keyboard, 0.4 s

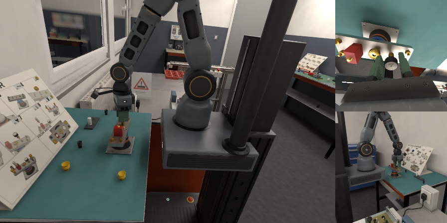R -151 361 654, 0 100 0, -40 0 92, 36. Base. Camera 480, 4 44 90, 99 -10 0

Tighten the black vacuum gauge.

> q44
